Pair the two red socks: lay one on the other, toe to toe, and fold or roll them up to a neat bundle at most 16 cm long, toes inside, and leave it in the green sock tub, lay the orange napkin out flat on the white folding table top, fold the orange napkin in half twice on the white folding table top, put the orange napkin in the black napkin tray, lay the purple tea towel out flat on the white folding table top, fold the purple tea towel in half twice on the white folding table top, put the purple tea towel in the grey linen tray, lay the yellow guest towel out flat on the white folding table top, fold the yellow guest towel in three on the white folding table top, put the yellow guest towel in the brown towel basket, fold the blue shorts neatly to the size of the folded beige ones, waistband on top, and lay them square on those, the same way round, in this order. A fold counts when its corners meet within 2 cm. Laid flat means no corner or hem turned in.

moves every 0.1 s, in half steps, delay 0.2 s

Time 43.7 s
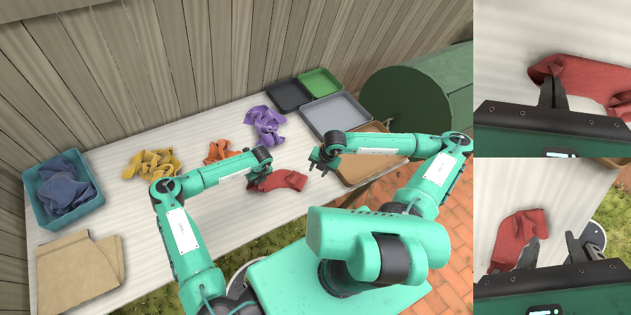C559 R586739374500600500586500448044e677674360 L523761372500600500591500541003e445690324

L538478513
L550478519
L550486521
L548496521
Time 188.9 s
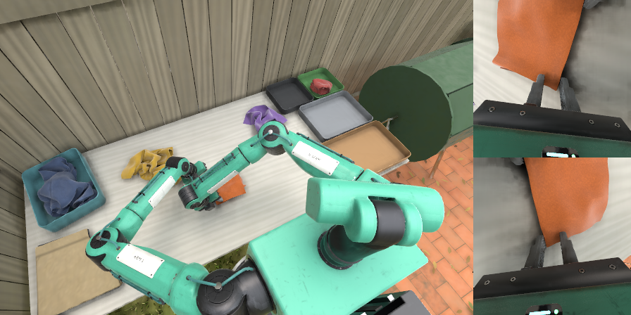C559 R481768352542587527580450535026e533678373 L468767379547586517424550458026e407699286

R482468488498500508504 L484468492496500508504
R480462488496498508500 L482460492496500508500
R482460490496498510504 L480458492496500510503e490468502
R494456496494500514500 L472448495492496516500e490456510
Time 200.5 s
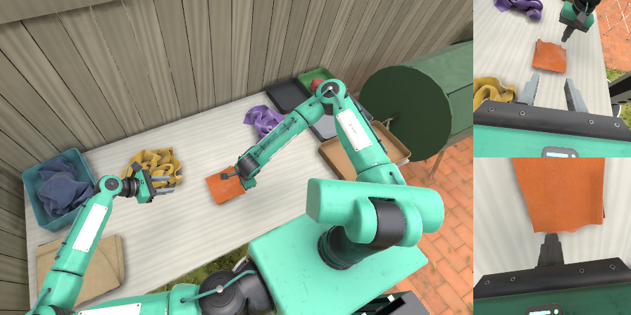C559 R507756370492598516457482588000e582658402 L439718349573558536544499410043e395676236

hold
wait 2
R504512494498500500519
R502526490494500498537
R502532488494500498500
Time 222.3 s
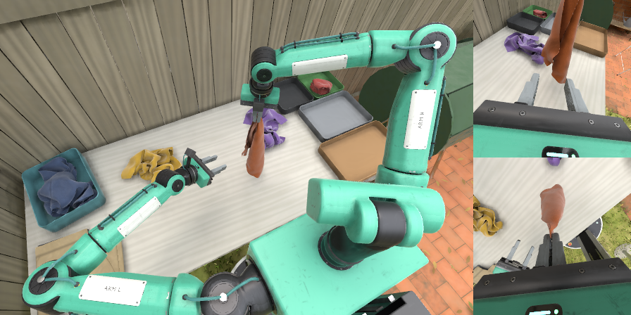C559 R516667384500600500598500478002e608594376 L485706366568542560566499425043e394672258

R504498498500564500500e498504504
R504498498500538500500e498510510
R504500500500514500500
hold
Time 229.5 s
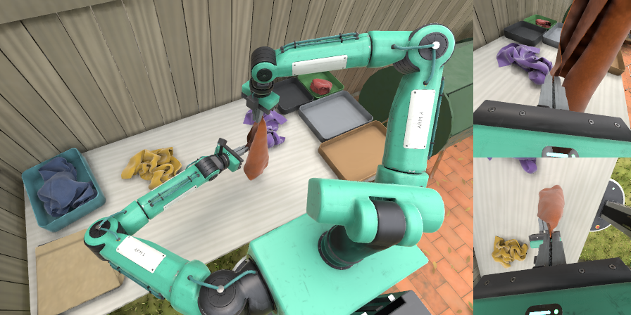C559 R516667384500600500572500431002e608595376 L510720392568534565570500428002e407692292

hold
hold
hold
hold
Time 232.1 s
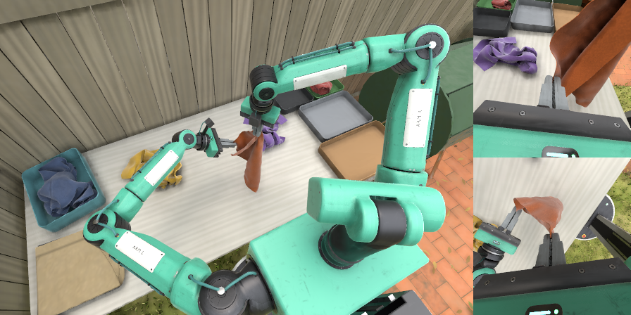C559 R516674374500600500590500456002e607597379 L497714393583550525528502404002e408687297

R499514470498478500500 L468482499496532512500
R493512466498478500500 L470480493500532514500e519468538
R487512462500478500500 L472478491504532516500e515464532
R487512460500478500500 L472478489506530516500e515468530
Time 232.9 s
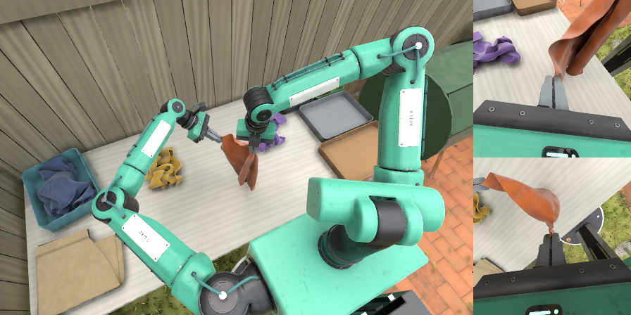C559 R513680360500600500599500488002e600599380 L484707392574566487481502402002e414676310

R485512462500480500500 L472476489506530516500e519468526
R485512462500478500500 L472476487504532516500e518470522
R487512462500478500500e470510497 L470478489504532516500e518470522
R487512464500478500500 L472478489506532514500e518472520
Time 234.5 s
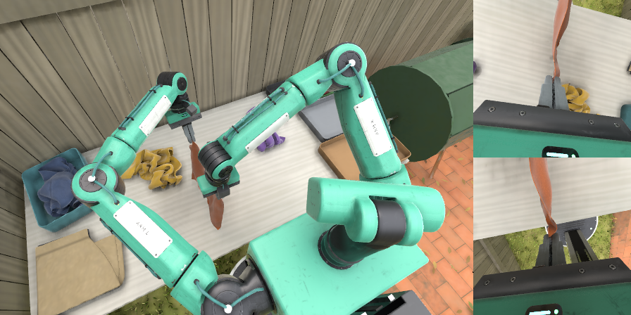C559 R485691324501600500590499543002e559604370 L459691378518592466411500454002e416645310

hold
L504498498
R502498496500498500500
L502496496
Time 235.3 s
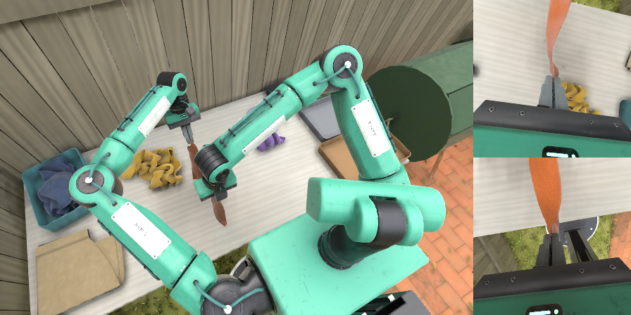C559 R485691323500600500590500544002e558604370 L458691377517593467411500455002e415645309

hold
hold
hold
hold
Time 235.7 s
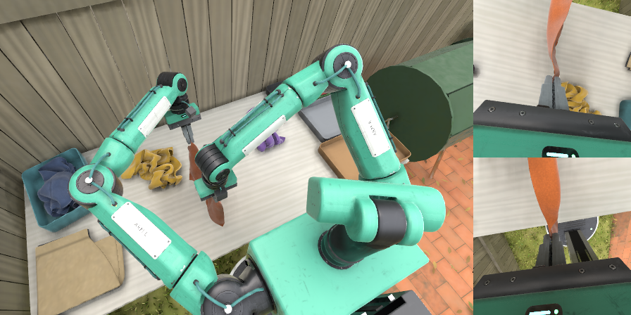C559 R485691323500600500590500544002e558604370 L458691377517593466411500455002e415645309

hold
hold
hold
hold
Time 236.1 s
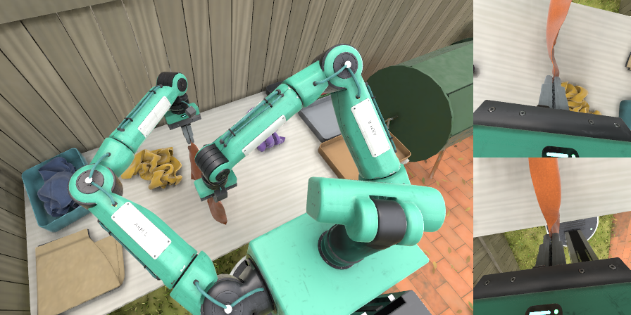C559 R485691323500600500590500544002e558604370 L458691377517593466411500455002e415645309

hold
hold
hold
hold
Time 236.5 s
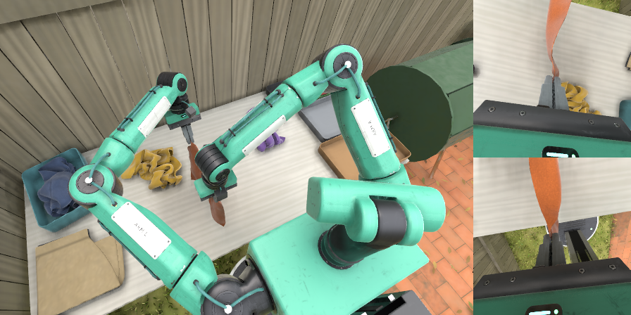C559 R485691323500600500590500544002e558604370 L458691377517593466411500455002e415645309

hold
hold
hold
hold
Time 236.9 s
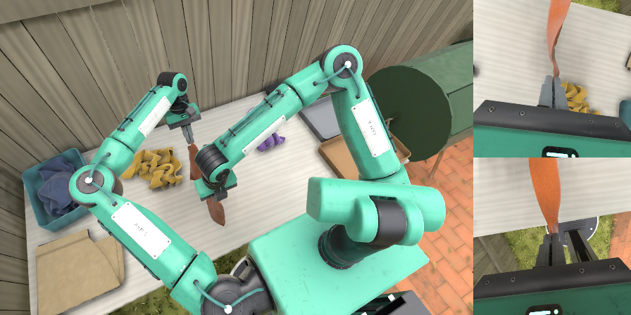C559 R485691323500600500590500544002e558604370 L458691377517593466411500455002e415645309

hold
hold
hold
hold
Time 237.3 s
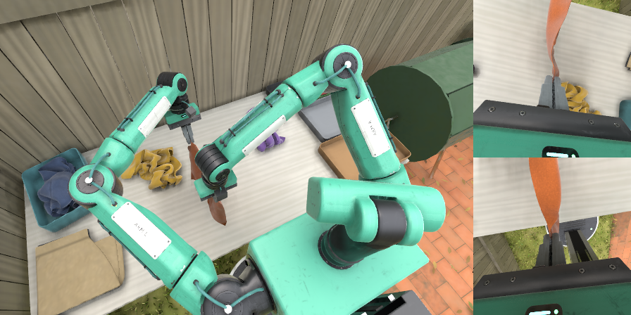C559 R485691323500600500590500544002e558604370 L458691377517593466411500455002e415645309

hold
hold
hold
hold
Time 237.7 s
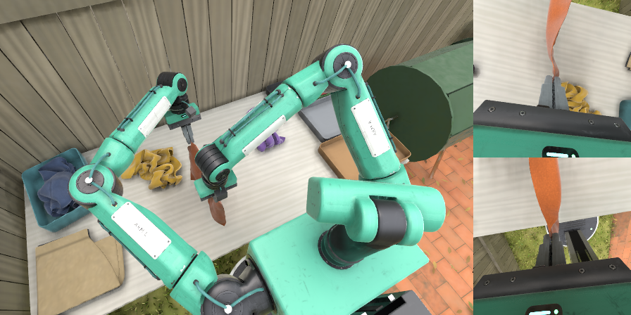C559 R485691323500600500590500544002e558604370 L458691377517593466411500455002e415645309

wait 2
B499499500
B491494500
B479486500
B467478499
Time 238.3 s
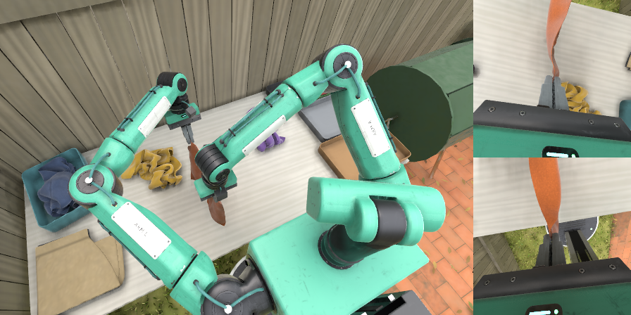C559 R485691323500600500590500544002e559604370 L458691377517593466411500455002e416645309

B459472499
B457470499
B463474499
B472481499
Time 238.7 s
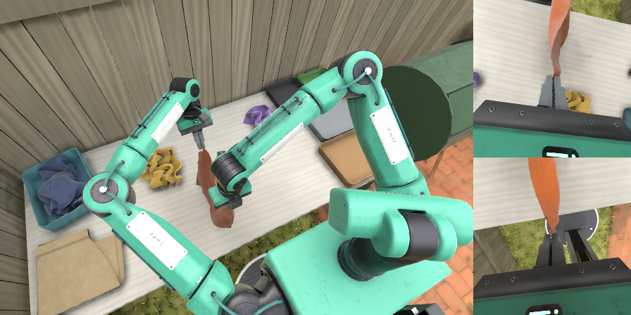C559 R498691315500600500590500544002e572604362 L472691370517593466411500455002e429644302

B485490499
hold
hold
hold
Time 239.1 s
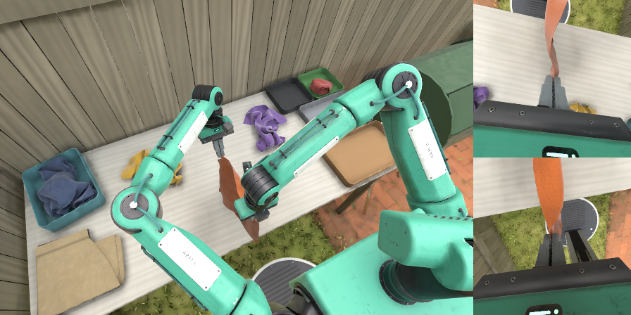C559 R512690308500600500590500544002e585604355 L486690363516593466410499456002e442645295

hold
hold
hold
hold
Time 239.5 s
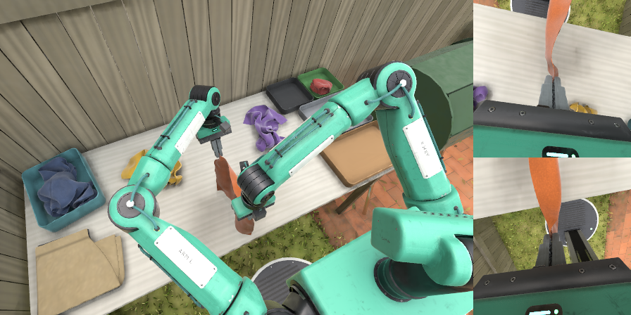C559 R511691309500600500590500544002e585604355 L484691363517593466410500456002e442645295

R500500502
hold
hold
hold
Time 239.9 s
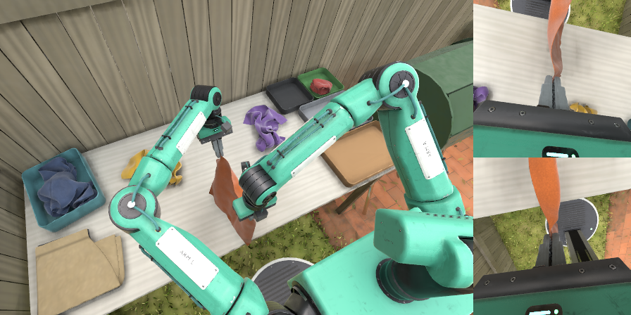C559 R511691309500600500590500544002e585604355 L485691363516593466410500456002e442645295

hold
hold
hold
hold
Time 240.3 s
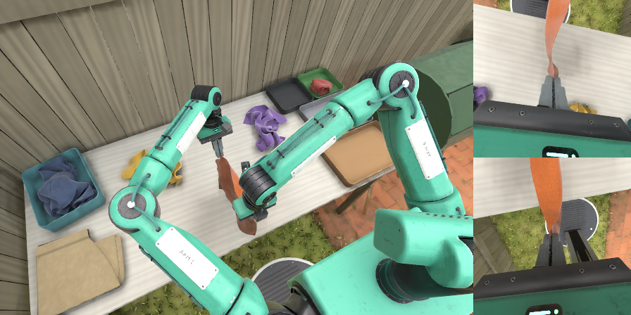C559 R511691309500600500590500544002e585604355 L485691363516593466410500456002e442645295

hold
hold
hold
hold
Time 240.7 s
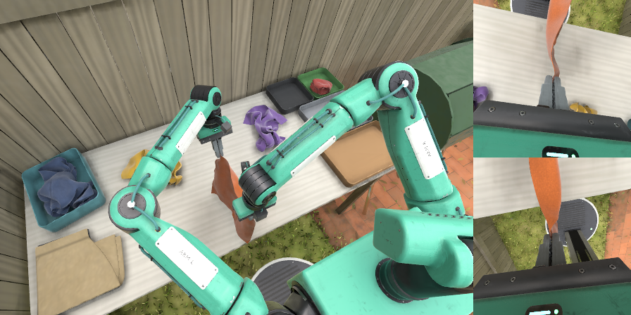C559 R511691309500600500590500544002e585604355 L485691363516593466410500456002e442645295

hold
hold
hold
hold
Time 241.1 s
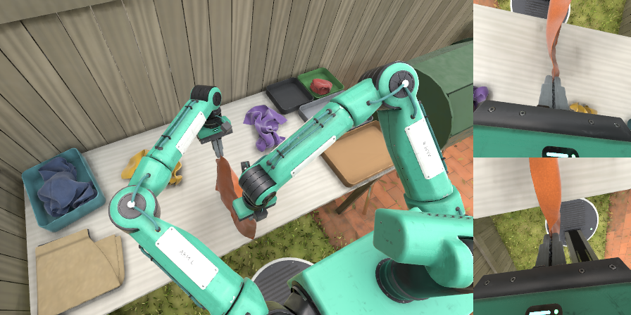C559 R511691309500600500590500544002e585604355 L485691363516593466410500456002e442645295

hold
hold
hold
hold
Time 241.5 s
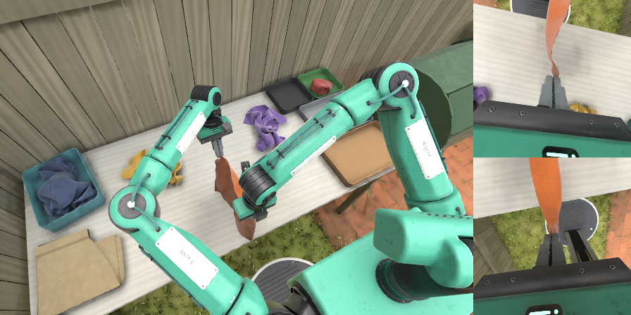C559 R511691309500600500590500544002e585604355 L485691363516593466410500456002e442645295

hold
hold
hold
hold
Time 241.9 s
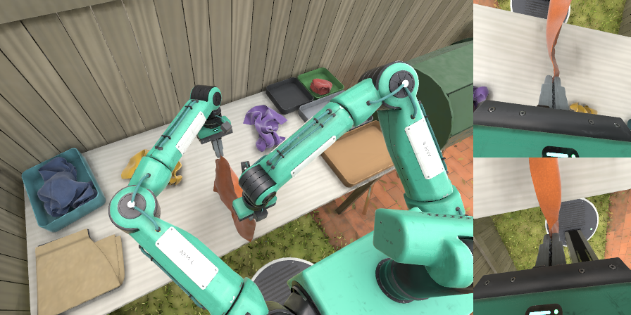C559 R511691309500600500590500544002e585604355 L485691363516593466410500456002e442645295

hold
hold
hold
hold
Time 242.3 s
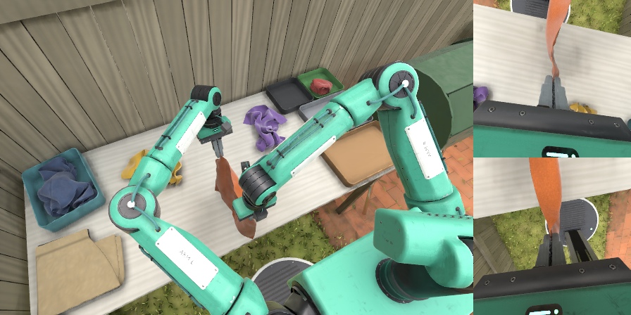C559 R511691309500600500590500544002e585604355 L485691363516593466410500456002e442645295

hold
hold
hold
hold
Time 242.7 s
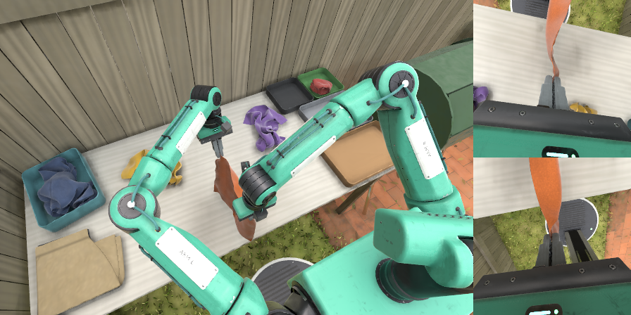C559 R511691309500600500590500544002e585604355 L485691363516593466410500456002e442645295

hold
hold
hold
hold
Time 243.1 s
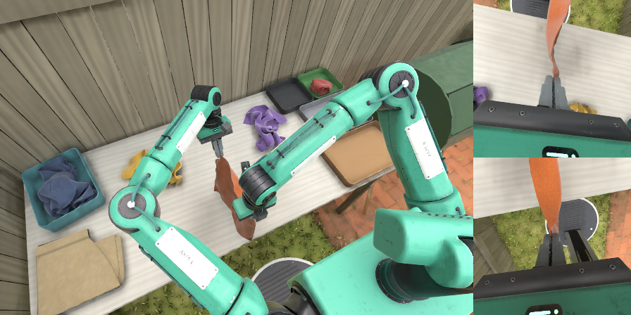C559 R511691309500600500590500544002e585604355 L485691363516593466410500456002e442645295

hold
hold
hold
hold
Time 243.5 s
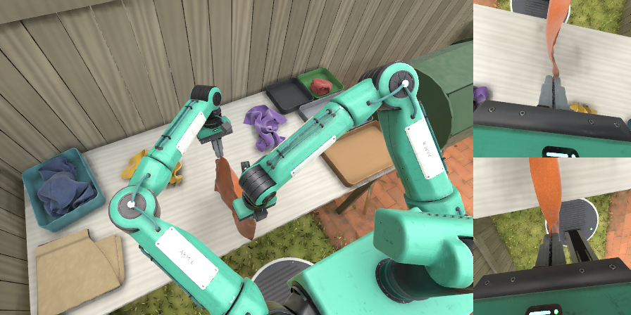C559 R511691309500600500590500544002e585604355 L485691363516593466410500456002e442645295

hold
Re498520516
Re493546536
Re491566546
Re489574546
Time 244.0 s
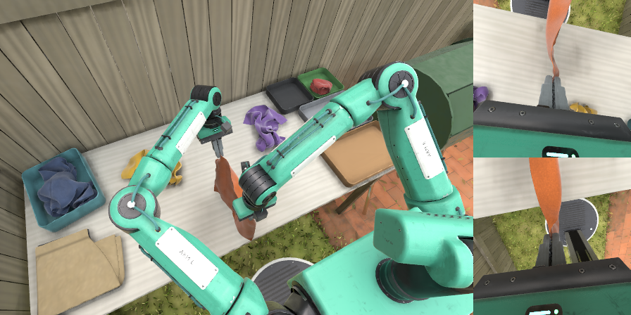C559 R511691309500600500590500544002e585605356 L485691363516593466410500456002e442645295

Re487578542
Re485578538
Re485580532
Re485582528
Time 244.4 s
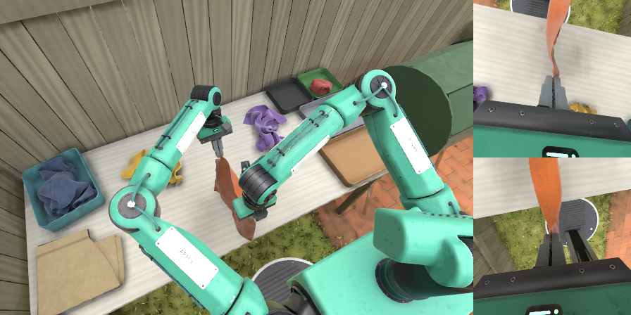C559 R511691309500600500590500544002e583620365 L485691363516593466410500456002e442645295

R492502496e480572516 L490502496
R470508489500500502500e470544495 L466508493500500504500e494492490
R450512481500500504500 L446512489e492484482
R444512479498500506500 L438510487500500504500e490488482
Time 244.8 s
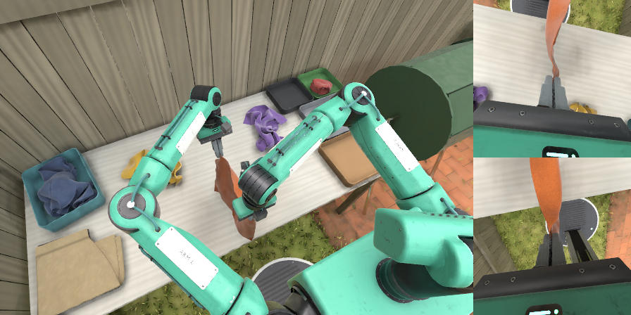C559 R510691309500600499590500543002e579636371 L484691363516593466410500456002e441645295

R444512479498500506500 L438510487500500506500
R446512483498498506500 L442510491500500506500
R446514483498498506500 L442512491498500506500
R446514481498500506500 L442512489498502506500
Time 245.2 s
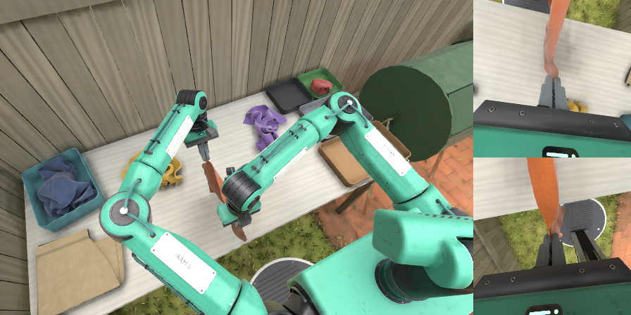C559 R498694305497600498590503543002e571639366 L471694361514593466410497456002e438642290

R448512481498500506500 L442510489500502506500e490504488
R446510481498500506500 L440510489500500506500e492502488
R446512483500500506500 L440510489500500506500e492504490
R446512483500500506500 L442514489500500506500e492508492
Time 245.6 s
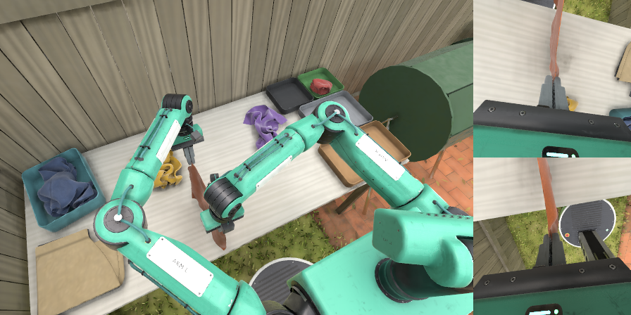C559 R486697301494600497590507544002e563643360 L458697359510593465410493456002e436644286

R456510485498500504500 L454510491500500506500
R480508492 L478508496
R498504498 L498504500
R504502500 L506502500
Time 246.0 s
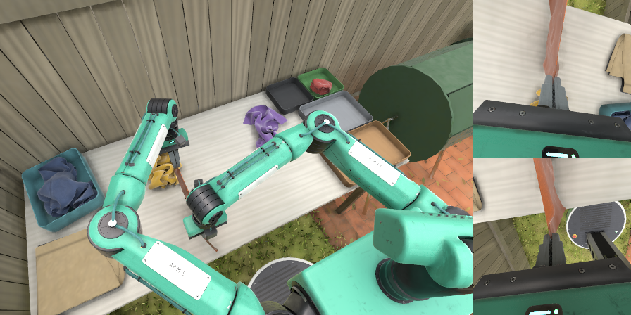C559 R475700298491600496589510544002e556645353 L446700357507593465411490456002e434645283

R512508502500500502500 L512508502
R528524509e517528526 L524522509500500502500
R540536517498500504500 L536534515498500502500
R544538521 L542538521498500504500
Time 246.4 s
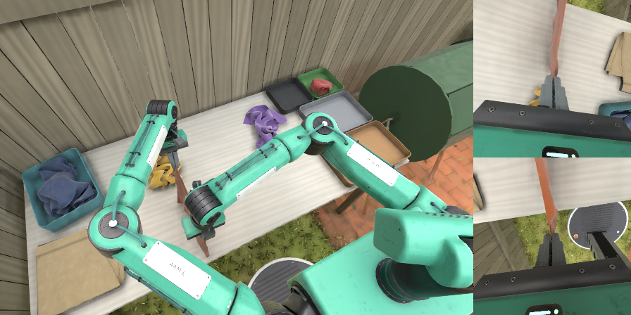C559 R475701298490599496589511544002e556646353 L446701357506594465411489456002e434646283

R544538521498500504500 L544538521498500504500
R542538517 L546538517e519514534
R542538515498500502500 L544538517500500504500
R542536515498498502500 L542534517
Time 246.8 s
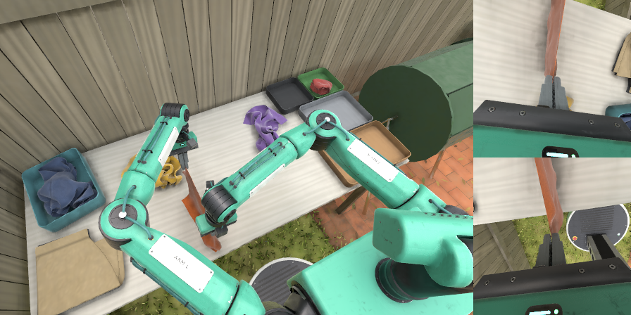C559 R483710302488599494589513543002e563652362 L453709361504593464411486456002e436649289

R542536519498500504500 L544536519498500504500
R544538521498500504500 L544538519
R544538521 L544538521498500504500
R542536519498500502500 L542536519500500504500
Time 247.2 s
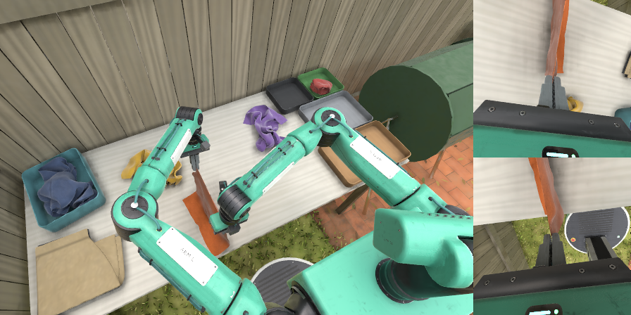C559 R491718306486599493589516544002e570657369 L462718365502593463411484456002e440652296

R540536517498500504500 L542536519500500504500e531516537
R542536519e541520527 L542538517
R544538519498500502500e541518527 L544538517498500504500
R542536519498500504500 L542536515
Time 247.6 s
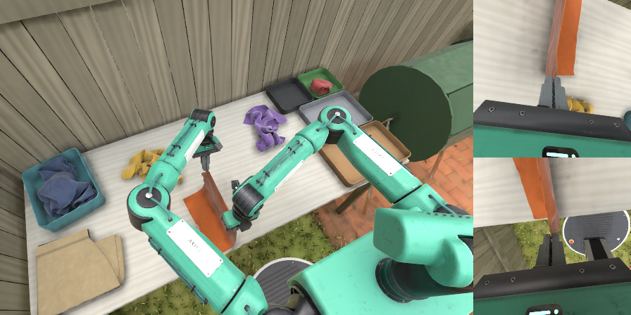C559 R499726310483598492588519543002e578662375 L470726370499592462412481456002e446656303

R542540519 L542538515500500504500
R542540519500500504500 L542540517500500504500
R540538517498500504500 L540538519498502504500
R538534515498500506500 L538534517498502506500
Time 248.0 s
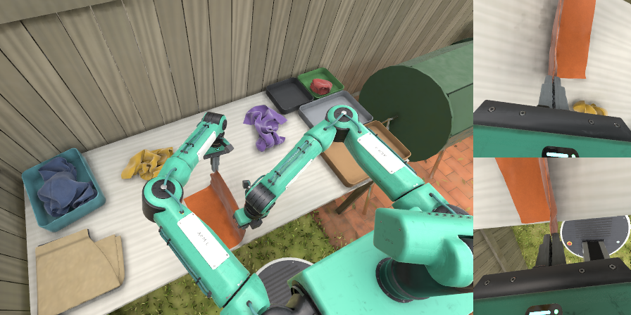C559 R508735315481598490588521543002e587666380 L479735373497592461412479457002e452661309

R534530515498500506500 L536530515500500508500
R534528513498500506500 L534530515500500506500
R534530511496500506500 L532530513498500506500
R534530513496500506500e548518513 L532530515498500508500
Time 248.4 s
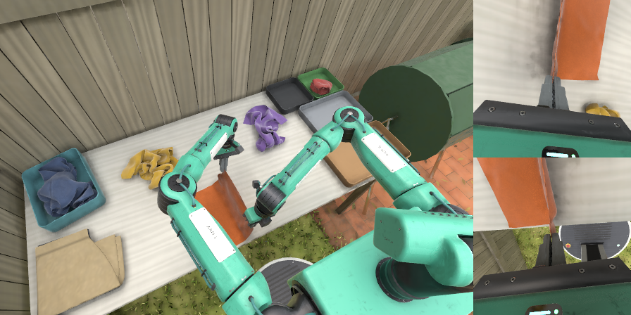C559 R516743318477597489587525543002e597672384 L487743377493591460413475457002e459666316

R534530513498500506500 L532530515500500508500
R532530515498500506500 L532528513500502506500
R532532515498500506500 L532528511498502506500e549520527
R534532513498500506500 L534528513498500508500
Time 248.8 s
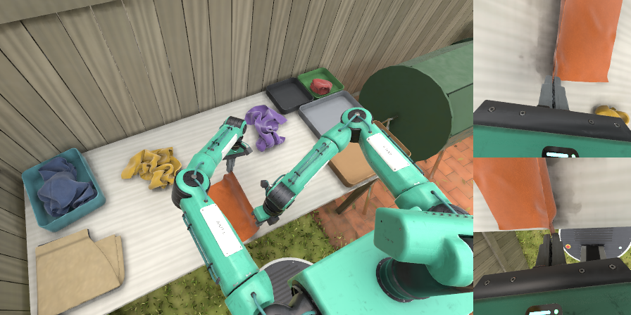C559 R523749321473595487586530542002e606676387 L494750381489590458414470458002e468671321

R534530513496500506500 L534528515500500508500
R532530513496500506500 L534528513500500506500
R532532513498500506500 L532528513500500506500
R534530513498500506500e550514501 L530528515498500508500
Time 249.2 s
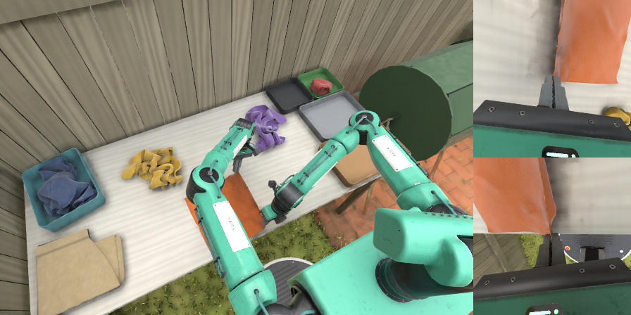C559 R529756325469594485584535541002e617682388 L501757384484589457416465459002e477675326

R532528511498500506500 L528526515498502508500
R524522509498500506500 L524520511500502508500
R518518506496500506500 L518514506500502508500
R516516506496500506500 L514514504500502508500
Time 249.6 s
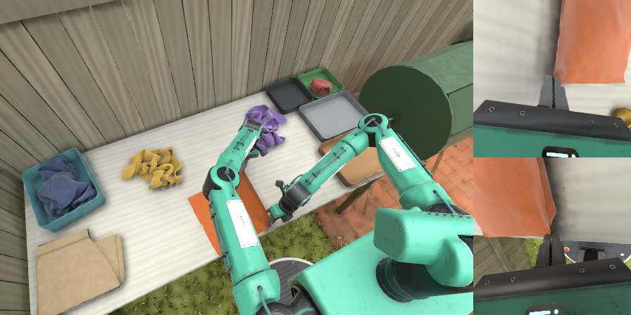C559 R536763328465592483582539541002e628686388 L507763388480587455418460460002e489681330

R516514508496500508500 L516514504500502508500
R518514506498500508500 L516514504500502508500
R516512504498500506500 L512512502500500508500
R508506502 L506504500
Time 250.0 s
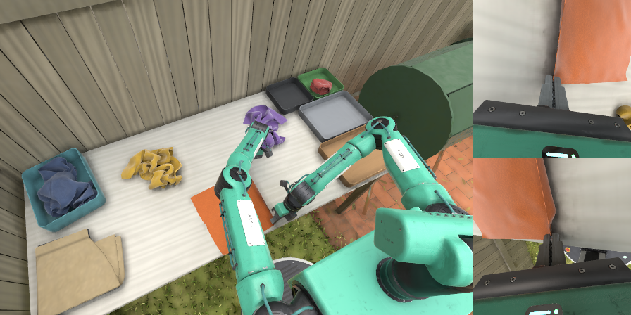C559 R540767330460590480580544540002e636689388 L511766390474586455419456461002e498684331

hold
hold
hold
hold
